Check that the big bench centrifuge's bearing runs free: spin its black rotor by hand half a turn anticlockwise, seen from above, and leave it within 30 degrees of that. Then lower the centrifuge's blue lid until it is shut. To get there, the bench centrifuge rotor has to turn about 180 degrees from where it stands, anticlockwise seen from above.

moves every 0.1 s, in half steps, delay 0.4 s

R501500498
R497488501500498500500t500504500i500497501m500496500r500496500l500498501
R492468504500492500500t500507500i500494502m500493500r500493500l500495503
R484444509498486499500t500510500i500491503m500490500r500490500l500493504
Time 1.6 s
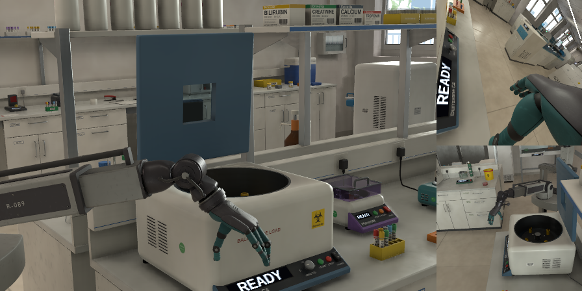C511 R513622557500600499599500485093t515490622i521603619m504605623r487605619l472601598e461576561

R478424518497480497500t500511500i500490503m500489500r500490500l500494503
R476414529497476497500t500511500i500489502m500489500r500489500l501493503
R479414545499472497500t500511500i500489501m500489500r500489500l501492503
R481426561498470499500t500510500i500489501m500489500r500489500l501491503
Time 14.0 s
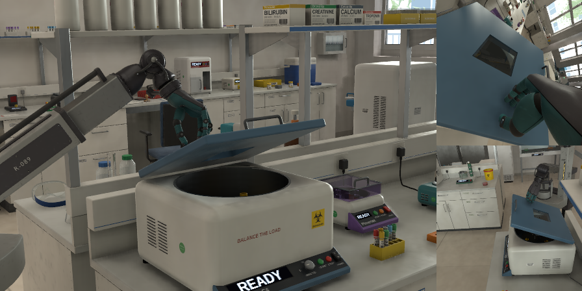C511 R484572628501594465595510529026t515527622i521567623m504568623r487569620l472571608e439536622

R506536489509506499500
R503532493506506500500
R502528494504504500500i500501500
R502524494504502500500
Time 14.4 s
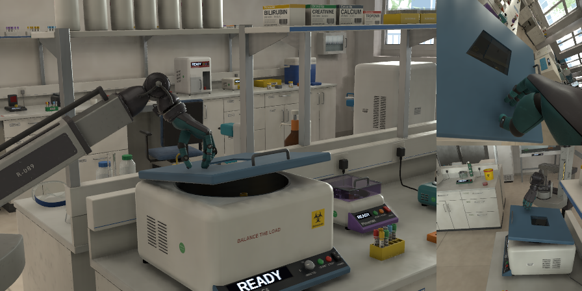C511 R486585625499597475597507524026t515527622i521567623m504568623r487569620l472571608e440546617

R502520494504502500500
R503518497
R501516496502502501500
Ri500502501
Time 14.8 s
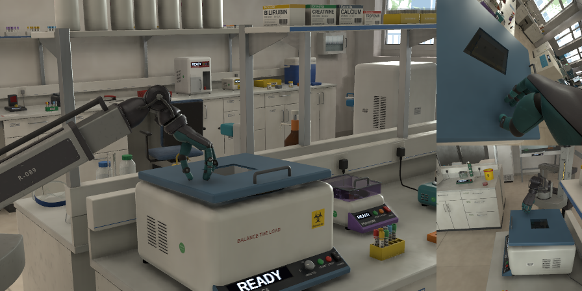C511 R486592624499598479598506521026t515527622i521568623m504568623r487569620l472571608e440551615

hold
Ri500503501
R502512494
R502494494i501505500
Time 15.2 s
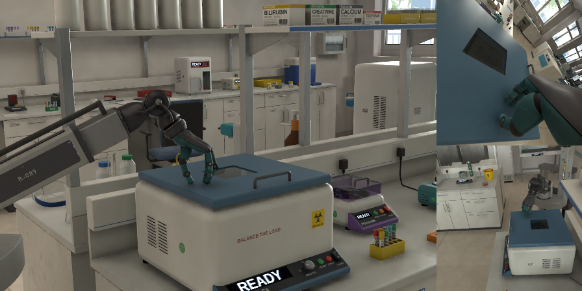C511 R486593624500598482598503519026t515527622i521567623m504568623r487569620l472571608e439552615

R502474494t500499500i501506500m500501500r500501500l500501500
R502446494t500496500i501507500m500504500r500504500l500504500
R501428496t500492501i500508500m500508500r500508500l500507500
R503438497t500490500i500508499m500510500r500510500l500509499
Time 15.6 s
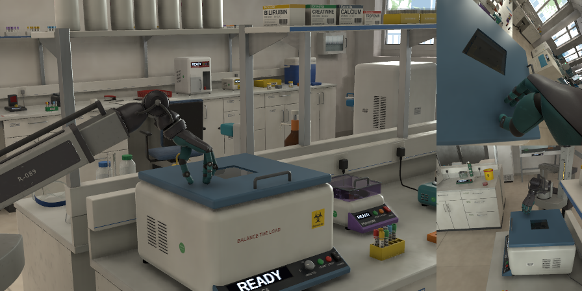C511 R486593624500598482598504520026t515527622i520567623m504568623r487569620l472571608e439552614

R503458497t500489500i500508499m500511500r500511500l500510498
R501478496t500488500i500509500m500511500r500511500l500510498
Rt500488500i500510500m500511500r500511500l500508498
Rt500488500i500511499m500512500r500511500l500508497
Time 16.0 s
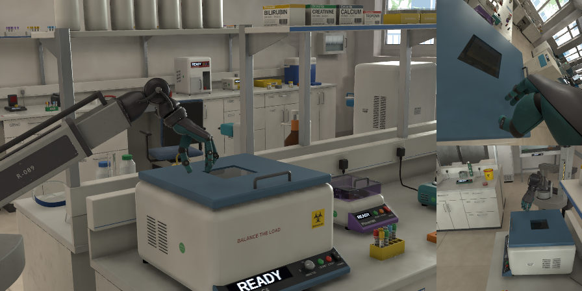C511 R487581623499598482598505519038t515522622i521576624m504574623r487574620l472576607e440541615

Rt500488500i500511498m500512500r500511500l500508497
Rt500488500i500511498m500512500r500512500l500508497
Rt500488500i500510497m500511500l500508497
Rt500491500i500508498m500509500r501506500l500507496
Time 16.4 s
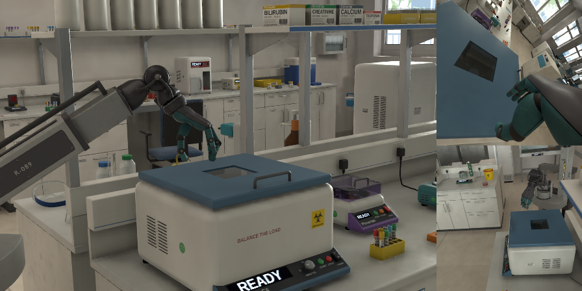C511 R487577623499598482598505519064t515508622i521587623m504587623r487588620l472587605e441538615

Rl500506497
Rr500502500
Rr500503500
hold
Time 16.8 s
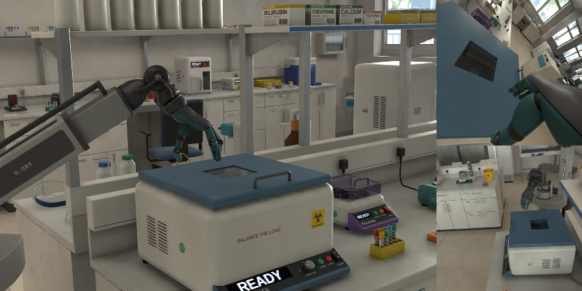C511 R487577623499598482598505519093t515494622i521600620m504602623r487601620l472597601e441539615

hold
hold
hold
Rr500501500
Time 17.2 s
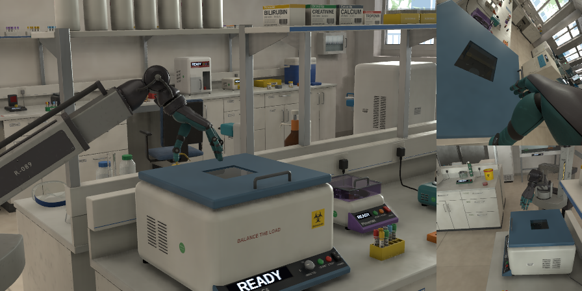C511 R487577623499598482598505519093t515490622i521604619m504605623r488604620l472601599e441539615

hold
hold
hold
hold
